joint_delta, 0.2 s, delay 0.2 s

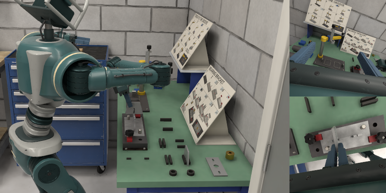R joints 88 16 -96 115 -111 98 130, 390 -37 138, 31 -18 -93, -52 -85 -1, 5. L joints -2 36 56 126 -85 77 -19, 386 400 357, 87 -48 -12, -47 -88 8, 110. Torso joints 419. Base. Camera -418 -1258 750, 55 75 -36, 82 -58 4

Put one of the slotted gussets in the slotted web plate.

R500498487499495490505495 L504506500500501501506500 T496 B500500500
